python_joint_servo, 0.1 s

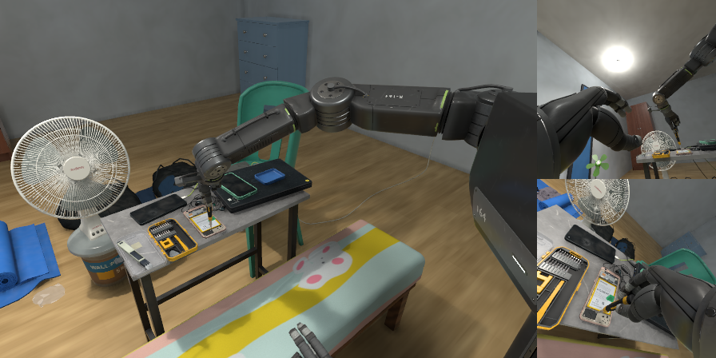R joints 90 24 -117 54 67 -75 100, 671 -298 105, -4 -3 -100, 47 -88 1, 7, tips 13 30 104, 20 48 105, 6 50 105, -8 36 46, -19 35 42. L joints -9 42 -37 109 26 38 25, 399 83 110, 53 -82 -19, -42 -7 -90, 41, tips 12 -13 105, 20 -66 106, 5 -66 105, -8 -34 55, -18 -33 50. Torso joints 551. Camera 416 414 602, 11 -86 -50, -99 -12 0
right.servo_j([1.575, 0.421, -2.035, 0.940, 1.175, -1.302, 1.754])
right.gripper.move(0.007)
right.move_thumb(0.013, 0.030, 0.104)
right.move_index(0.020, 0.048, 0.105)
right.move_middle(0.006, 0.050, 0.105)
right.move_ring(-0.008, 0.036, 0.046)
right.move_little(-0.019, 0.035, 0.042)
left.servo_j([-0.149, 0.728, -0.653, 1.900, 0.452, 0.662, 0.444])
left.gripper.move(0.041)
left.move_thumb(0.012, -0.013, 0.105)
left.move_index(0.020, -0.066, 0.106)
left.move_middle(0.005, -0.066, 0.105)
left.move_ring(-0.008, -0.034, 0.055)
left.move_little(-0.018, -0.033, 0.050)
torso.move(0.551)

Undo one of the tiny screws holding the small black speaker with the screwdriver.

right.servo_j([1.572, 0.417, -2.034, 0.930, 1.176, -1.300, 1.749])
right.gripper.move(0.000)
right.move_thumb(0.014, 0.042, 0.100)
right.move_index(0.019, 0.043, 0.103)
right.move_middle(0.005, 0.041, 0.101)
right.move_ring(-0.008, 0.035, 0.047)
right.move_little(-0.018, 0.035, 0.042)
left.move_little(-0.018, -0.033, 0.049)
